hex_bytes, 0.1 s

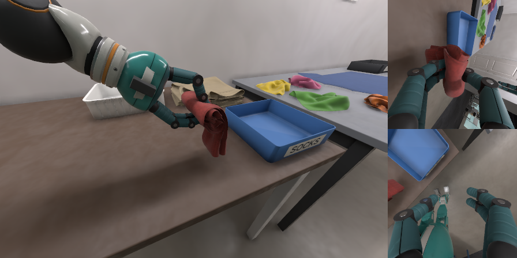R 355 -23 172, -1 100 0, 94 1 -33, 55, tips 0 -37 145, 12 35 147, -12 35 147. L 11 120 241, 79 56 26, 53 -83 19, 13, tips 0 16 145, 12 -14 147, -12 -14 147. Base. Head 8 35. Camera 257, 0 57 82, 100 0 0

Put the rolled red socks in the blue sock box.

80080080080080080090680080080080080080080080080081288A8AE80B812806FFF800800800800800800800800800800800800800800
